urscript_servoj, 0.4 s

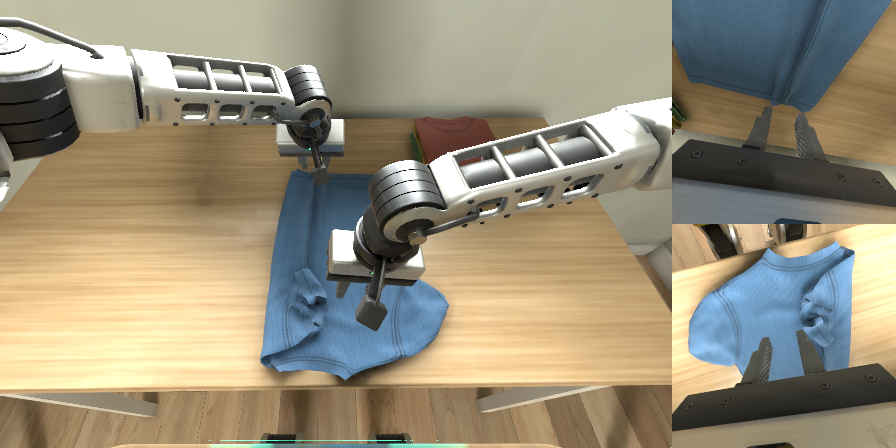R joints 81 28 -106 123 -110 68 -82, 300 -30 893, 0 17 -98, -1 98 17, 34. L joints 85 12 -108 72 -111 61 -110, 573 42 892, 38 0 -93, 0 100 0, 31. Torso joints 461. Base. Head 0 54. Camera 113 0 1324, 58 0 -81, 0 -100 0
servoj([1.4155, 0.4910, -1.8536, 2.1398, -1.9145, 1.1790, -1.4340]) # right
rq_move(177) # right
servoj([1.4809, 0.2164, -1.8874, 1.2607, -1.9415, 1.0590, -1.9222]) # left
rq_move(183) # left
set_torso([0.461])
set_base([0.000, 0.000, 0.0000])
set_head([-0.0008, 0.9502])

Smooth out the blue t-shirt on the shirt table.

servoj([1.3942, 0.3557, -1.8343, 2.0337, -1.8945, 1.1993, -1.4071]) # right
